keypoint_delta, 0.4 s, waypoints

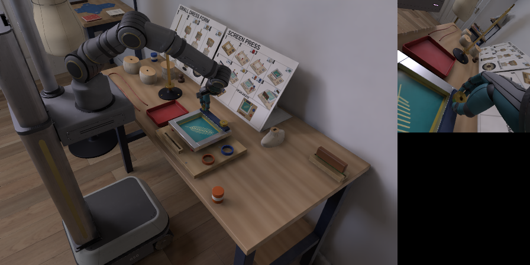R 23 681 980, 0 100 0, -35 0 94, 23, tips 14 21 104, 18 57 105, 3 58 105. Base. Camera 762, 0 64 77, 100 0 0

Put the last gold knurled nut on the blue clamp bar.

R500498501464500522536500482t500514496i499491497m500495498 B500501500
